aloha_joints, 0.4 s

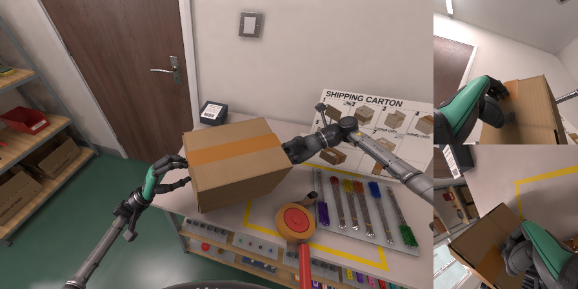R joints 41 45 -43 64 -62 83 -119, 479 -189 996, -31 95 8, 30 18 -94, 0, tips 22 43 80, 18 45 123, 6 44 74, -10 40 66, -22 38 60. L joints -5 18 -11 82 -25 72 73, 394 92 997, 30 -95 0, -28 -9 -96, 36, tips 15 -21 124, 21 -72 126, 3 -72 125, -12 -73 122, -28 -74 109. Torso joints 373. Base. Head 0 45. Camera 91 0 1432, 69 0 -72, 0 -100 0
[-0.082, 0.321, -0.196, 1.426, -0.433, 1.253, 1.275, 0.38, 0.015, -0.021, 0.124, 0.021, -0.072, 0.126, 0.003, -0.072, 0.125, -0.012, -0.073, 0.122, -0.028, -0.074, 0.109, 0.711, 0.783, -0.752, 1.121, -1.086, 1.452, -2.083, 0.00, 0.022, 0.043, 0.080, 0.018, 0.045, 0.123, 0.006, 0.044, 0.074, -0.010, 0.040, 0.066, -0.022, 0.038, 0.060, 0.373, 0.000, 0.000, 0.000, 0.000, 0.786]

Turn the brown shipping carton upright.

[0.020, 0.322, -0.211, 1.332, -0.489, 1.405, 1.134, 0.39, 0.015, -0.021, 0.124, 0.021, -0.073, 0.126, 0.003, -0.073, 0.125, -0.012, -0.073, 0.122, -0.028, -0.074, 0.109, 0.706, 0.787, -0.748, 1.142, -1.078, 1.446, -2.070, 0.00, 0.022, 0.044, 0.080, 0.017, 0.053, 0.126, 0.006, 0.043, 0.074, -0.009, 0.040, 0.067, -0.022, 0.039, 0.060, 0.373, 0.000, 0.000, 0.000, -0.001, 0.785]
